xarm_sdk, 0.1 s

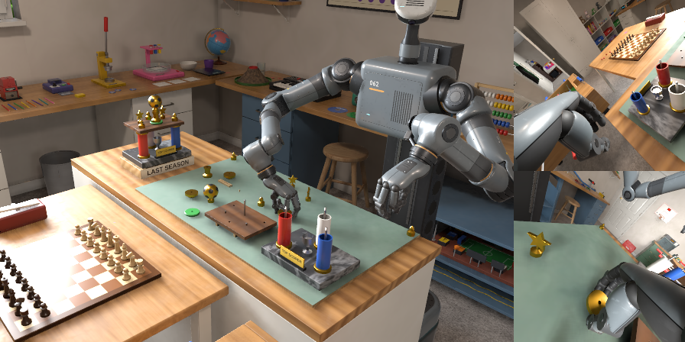R 483 -127 26, 0 2 -100, -27 96 2, 40, tips 17 19 123, 26 75 125, 6 75 124, -13 40 64. L 580 312 251, 0 0 -100, -97 26 0, 20, tips 17 -29 123, 25 -65 125, 6 -65 124, -13 -40 67. Base. Camera 1521 832 799, -63 -67 -40, -73 68 2
right.set_servo_cartesian([482.6, -126.6, 26.4, 178.8, 0.2, -164.4])
right.set_gripper_position(355)
right.move_thumb(16.8, 18.8, 123.4)
right.move_index(26.1, 75.4, 124.7)
right.move_middle(5.6, 75.4, 124.1)
right.move_ring(-13.2, 40.3, 64.1)
left.set_servo_cartesian([580.1, 311.7, 251.0, -179.9, 0.3, -105.2])
left.set_gripper_position(175)
left.move_thumb(16.8, -28.7, 123.3)
left.move_index(25.1, -65.0, 124.8)
left.move_middle(5.6, -64.9, 124.2)
left.move_ring(-13.1, -40.2, 66.5)
base.move(0.0, 0.0, 0.0)

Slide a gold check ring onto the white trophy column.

right.set_servo_cartesian([483.4, -124.9, 34.5, 178.8, 0.2, -164.7])
right.set_gripper_position(222)
right.move_thumb(18.8, 38.7, 119.4)
right.move_index(25.1, 63.6, 122.8)
right.move_middle(5.6, 64.6, 121.4)
right.move_ring(-13.2, 40.3, 61.1)
left.move_thumb(16.9, -28.0, 123.6)
left.move_index(25.4, -65.0, 124.8)
left.move_middle(5.6, -64.1, 124.4)
left.move_ring(-13.3, -40.5, 66.9)
